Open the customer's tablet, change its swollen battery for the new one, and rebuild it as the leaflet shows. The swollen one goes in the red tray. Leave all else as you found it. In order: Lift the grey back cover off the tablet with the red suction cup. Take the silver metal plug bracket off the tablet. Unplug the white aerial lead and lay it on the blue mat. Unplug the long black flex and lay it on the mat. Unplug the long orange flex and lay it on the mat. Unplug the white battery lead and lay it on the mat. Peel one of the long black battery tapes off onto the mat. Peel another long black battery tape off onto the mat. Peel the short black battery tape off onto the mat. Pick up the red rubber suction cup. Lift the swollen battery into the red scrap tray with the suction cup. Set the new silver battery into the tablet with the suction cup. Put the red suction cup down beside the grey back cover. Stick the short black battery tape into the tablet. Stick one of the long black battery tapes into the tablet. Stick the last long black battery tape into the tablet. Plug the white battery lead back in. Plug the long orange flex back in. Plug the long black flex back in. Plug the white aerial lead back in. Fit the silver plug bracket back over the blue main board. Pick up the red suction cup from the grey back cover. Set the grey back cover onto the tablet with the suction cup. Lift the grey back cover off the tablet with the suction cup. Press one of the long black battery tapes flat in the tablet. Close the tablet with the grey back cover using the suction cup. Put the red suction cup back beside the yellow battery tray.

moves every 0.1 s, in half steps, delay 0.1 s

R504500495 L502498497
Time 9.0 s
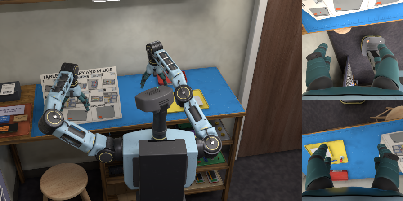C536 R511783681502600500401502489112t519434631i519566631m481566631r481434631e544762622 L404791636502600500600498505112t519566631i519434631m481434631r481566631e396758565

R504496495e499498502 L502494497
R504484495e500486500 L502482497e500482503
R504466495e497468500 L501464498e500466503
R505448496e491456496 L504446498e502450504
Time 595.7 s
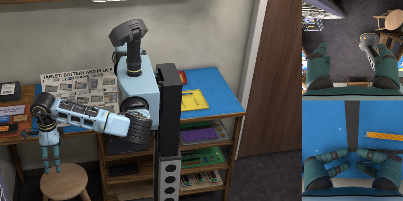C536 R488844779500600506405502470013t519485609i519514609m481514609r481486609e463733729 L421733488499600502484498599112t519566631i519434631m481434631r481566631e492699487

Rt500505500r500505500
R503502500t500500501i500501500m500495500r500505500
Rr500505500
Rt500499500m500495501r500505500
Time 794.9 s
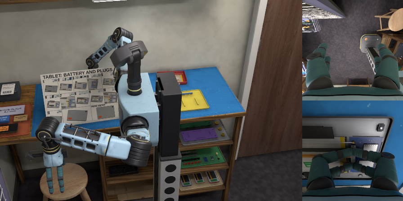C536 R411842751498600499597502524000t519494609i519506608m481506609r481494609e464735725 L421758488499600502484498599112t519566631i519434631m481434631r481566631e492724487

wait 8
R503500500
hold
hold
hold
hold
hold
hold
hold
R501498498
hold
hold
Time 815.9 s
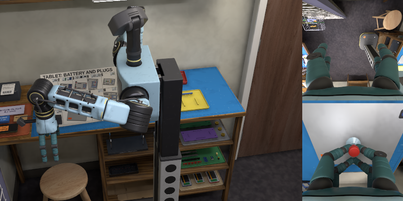C536 R483832713500600502523502403005t519492629i519513630m481507627r481497627e483703726 L421720488499600502484498599112t519566631i519434631m481434631r481566631e492687487

hold
R501502498
R502504497
R504508495
R505508494
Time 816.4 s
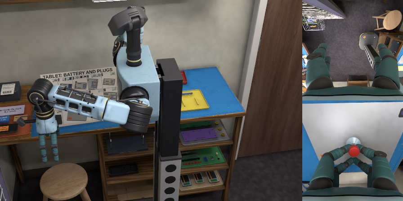C536 R483832713500600502523502403005t519492629i519513630m481507627r481497627e483703726 L421720488499600502484498599112t519566631i519434631m481434631r481566631e492687487

R504506495
hold
hold
hold
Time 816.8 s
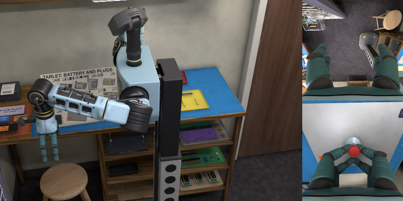C536 R483833712500600502523502403005t519492629i519513630m481507627r481497627e483704726 L421720488499600502484498599112t519566631i519434631m481434631r481566631e492687487

hold
R500502500
R500504500
R500506500
R500506500
R501506498
R501506498
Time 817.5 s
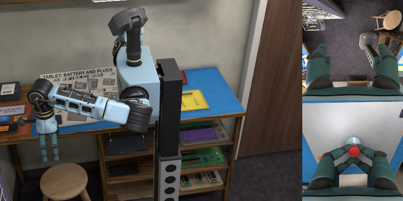C536 R483834713500600502523502403005t519492629i519513630m481507627r481497627e483706726 L421720488499600502484498599112t519566631i519434631m481434631r481566631e492687487

hold
R502504501
R502504501
R502504501
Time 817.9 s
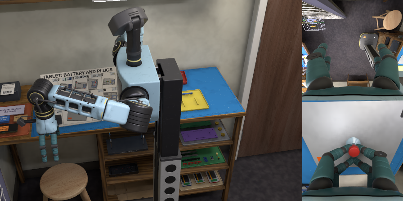C536 R483835712500600502523502403005t519492629i519513630m481507627r481497627e483706727 L421720488499600502484498599112t519566631i519434631m481434631r481566631e492687487

R502504501
R500500500
hold
hold
R502500501
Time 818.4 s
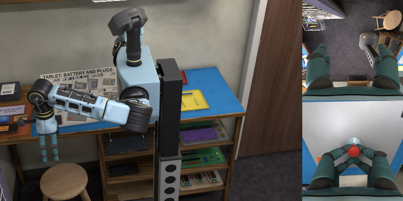C536 R483835712500600502523502403005t519492629i519513630m481507627r481497627e483706727 L421720488499600502484498599112t519566631i519434631m481434631r481566631e492687487

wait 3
R502502501
R502504501
hold
R502504501
hold
hold
R502506501
hold
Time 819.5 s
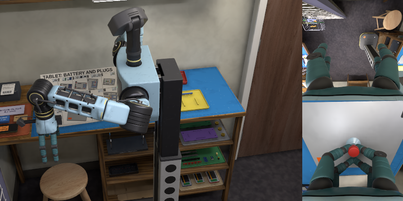C536 R484835712500600502523502403005t519492629i519513630m481507627r481497627e483707727 L421720487499600502484498599112t519566631i519434631m481434631r481566631e492687487

R502504501
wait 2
R502498501
R502496501
R502494501
R500490500
R500488500
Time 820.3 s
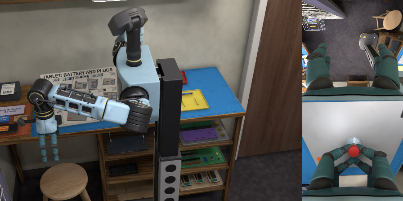C536 R484834713500600502523502403005t519491630i519513630m481507627r481497627e483706726 L421720488499600502484498599112t519566631i519434631m481434631r481566631e492687487

R500486497
R500486497
R501486498
R502488501
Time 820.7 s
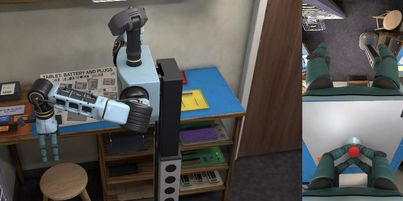C536 R484832712500600502523502403005t519491630i519513630m481507627r481497627e483703726 L421720488499600502484498599112t519566631i519434631m481434631r481566631e492687487

R502488501
hold
hold
R500498500
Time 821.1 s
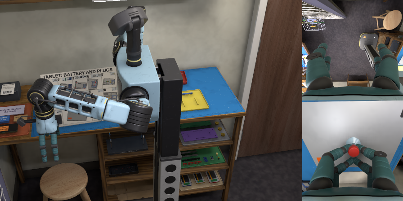C536 R484831713500600502523502403005t519491630i519513630m481507627r481497627e483702725 L421720488499600502484498599112t519566631i519434631m481434631r481566631e492687487

hold
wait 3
R498496516
R493492532
R489488550499500502500
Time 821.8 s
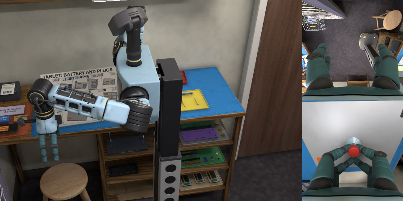C536 R483830714500600502523502403005t519492630i519513630m481507627r481497627e483701725 L421720488499600502484498599112t519566631i519434631m481434631r481566631e492687487

R486488560t500520489i500464475
R483490568499494502500
R480492573502486501500
R480494573502480501500
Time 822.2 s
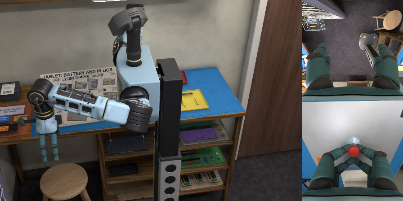C536 R480828725499600501526501403005t519491630i519513630m481507627r481497627e481698724 L421720488499600502484498599112t519566631i519434631m481434631r481566631e492687487

R478496571502478501500
R477498573500478500500
R477500573501478498500
R475500572501478498500
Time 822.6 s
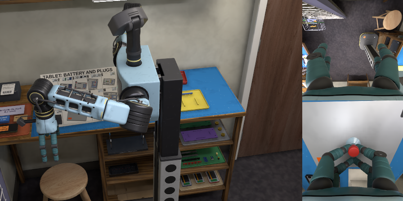C536 R476828737499600501538501407005t519491630i519513630m481507627r481497627e477698725 L421720488499600502484498599112t519566631i519434631m481434631r481566631e492687487

R475500572502478501500
R476500570502476501500
R477498566502476501500
R476498555502474501500
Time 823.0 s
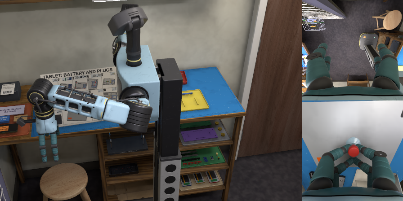C536 R472828747499600501548501412005t519491630i519513630m481507627r481497627e475700726 L421720488499600502484498599112t519566631i519434631m481434631r481566631e492687487

R473498542500472500500
R471498528500468500500
R471498515501466498500
R471498505503466500500
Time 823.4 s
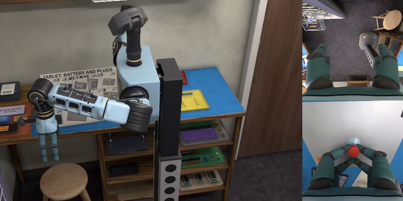C536 R467828754498600500562501422005t519491630i519513630m481507627r481497627e473702726 L421720488499600502484498599112t519566631i519434631m481434631r481566631e492687487

R470500500502464501500
R471500498502464501500
R470500497500464500500
R468498498500464500500
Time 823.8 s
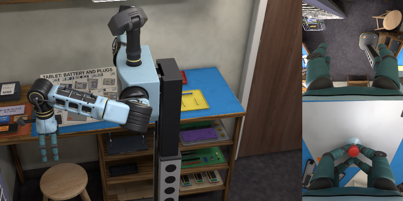C536 R460828754498600501578502438005t519491630i519513630m481507627r481497627e471702727 L421720488499600502484498599112t519566631i519434631m481434631r481566631e492687487

R468498498500464500500
R468498498500464500500
R468498498500464500500
R468498498500464500500
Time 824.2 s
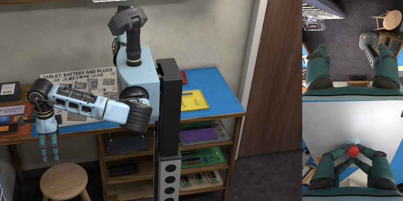C536 R455828753499600500588501453005t519491630i519513630m481507627r481497627e468703727 L421720488499600502484498599112t519566631i519434631m481434631r481566631e492687487

R470500497500464500500
R470500497500464500500
R470498497502464501500
R468498498500464503500
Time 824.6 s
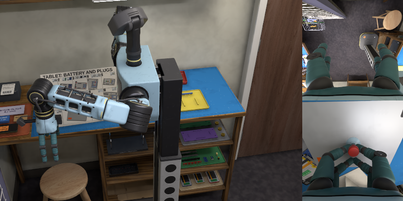C536 R450829752499600500596501472005t519491630i519513630m481507627r481497627e466703727 L421720488499600502484498599112t519566631i519434631m481434631r481566631e492687487

R468498498499464502500
R468498498500466500500
R467498497500466500500
R461498495502468501500
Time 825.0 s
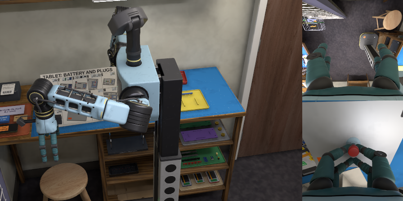C536 R443828751499600499600501494005t519491630i519513630m481507627r481497627e465704727 L421720488499600502484498599112t519566631i519434631m481434631r481566631e492687487

R455498493500472500500
R445498490500478500500
R437500490500484500500
R430500486502488501500
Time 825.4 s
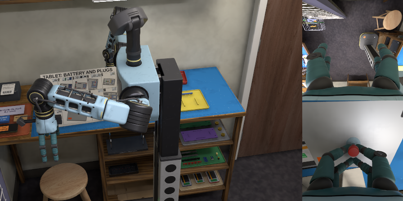C536 R436828750499600499600501508005t519491630i519513630m481507627r481497627e462705727 L421720488499600502484498599112t519566631i519434631m481434631r481566631e492687487

R427500487502490501500
R425498485500490503500
R425498485499488502500
R425498485499488502500
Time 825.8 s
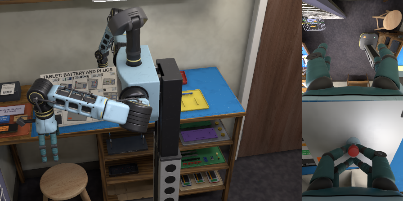C536 R422829747499600499599501515005t519491630i519512630m481507627r481497627e459709727 L421720488499600502484498599112t519566631i519434631m481434631r481566631e492687487

R427500484500490500500
R427500484502490501500
R428502485502490501500
R434504487
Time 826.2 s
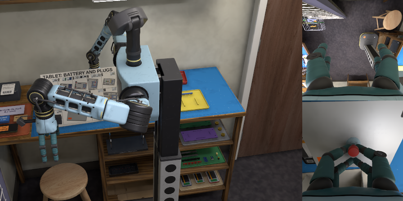C536 R411829745499600499598501520005t519491630i519512630m481507627r481497627e457714728 L421720488499600502484498599112t519566631i519434631m481434631r481566631e492687487

R440506486
R449506488
R457506490
R473504492
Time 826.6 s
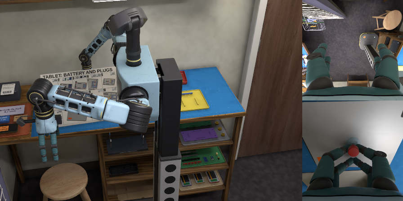C536 R401830743499600499597501522005t519491630i519512630m481507627r481497627e455722728 L421720488499600502484498599112t519566631i519434631m481434631r481566631e492687487

hold
hold
hold
hold
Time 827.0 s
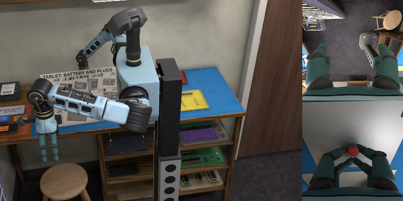C536 R398831742499600499597501522005t519491630i519512630m481507627r481497627e455724728 L421720488499600502484498599112t519566631i519434631m481434631r481566631e492687487

hold
R501500498
R500502500
hold
R501500498
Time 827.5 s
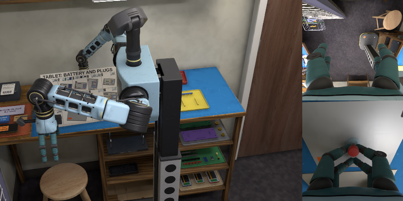C536 R398831742499600499597501522005t519491630i519512630m481507627r481497627e455724728 L421720488499600502484498599112t519566631i519434631m481434631r481566631e492687487

R501500498
hold
hold
hold
hold
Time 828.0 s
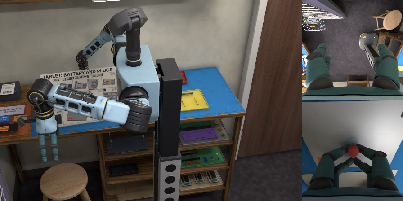C536 R398832742499600499597502522005t519491630i519512630m481507627r481497627e455725728 L421720488499600502484498599112t519566631i519434631m481434631r481566631e492687487

hold
R503500500
R503502500
hold
R501502498
R502502497
hold
